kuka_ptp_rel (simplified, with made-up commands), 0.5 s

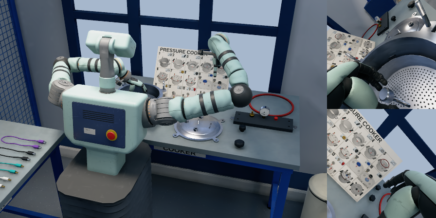R joints 56 103 -15 111 123 -96 63, 463 -378 1143, 0 0 -100, 100 0 0, 61, tips 13 -11 103, 13 89 104, 5 37 62. L joints 86 53 -62 128 91 -75 59, 400 4 976, 0 -2 -100, -50 86 -2, 37, tips 13 -15 105, 20 -64 106, 5 -64 105. Torso joints 204. Base. Camera -1162 -621 1924, 81 26 -52, 29 -96 -1

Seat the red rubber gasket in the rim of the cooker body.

R: PTP_REL {A1 -5.08, A2 -1.47, A3 -1.82, A4 -2.82, A5 -8.11, A6 5.41, A7 -0.30}
R: GRIP(34.6)
R: SET_thumb({thumb_x -0.4, thumb_y 16.9, thumb_z -9.7})
R: SET_index({index_x 0.2, index_y -21.0, index_z -12.6})
L: PTP_REL {A1 3.99, A2 4.70, A3 2.17, A4 -0.17, A5 6.66, A6 -1.39, A7 1.12}
L: GRIP(36.5)
